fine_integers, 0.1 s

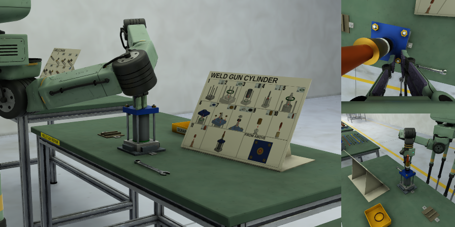R 634 36 173, 11 11 -99, 22 -97 -8, 13. Base. Camera -193 -1353 408, 56 81 -17, 82 -57 0
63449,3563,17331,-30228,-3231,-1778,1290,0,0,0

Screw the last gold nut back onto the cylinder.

63463,3493,17331,-30360,-1415,-1699,981,15,3,-1
